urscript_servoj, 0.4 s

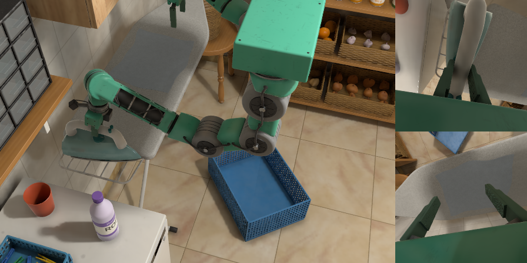R joints 18 -11 89 35 119 149 101, 471 -393 1093, 0 0 -100, 0 100 0, 104. L joints -1 1 49 63 135 126 139, 562 224 1016, 21 0 -98, 4 -100 0, 29. Torso joints 394. Base. Camera -80 1118 2218, 19 -63 -76, -96 -29 0
servoj([0.3215, -0.1867, 1.5582, 0.6038, 2.0770, 2.6018, 1.7549]) # right
rq_move(0) # right
servoj([-0.0244, 0.0227, 0.8477, 1.1056, 2.3560, 2.2002, 2.4268]) # left
rq_move(183) # left
set_torso([0.394])
set_base([0.000, 0.000, 0.0000])

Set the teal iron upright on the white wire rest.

servoj([0.3204, -0.1839, 1.5548, 0.6037, 2.0779, 2.6000, 1.7573]) # right
servoj([0.0363, 0.0717, 0.8268, 1.0647, 2.3905, 2.1772, 2.3493]) # left
rq_move(255) # left
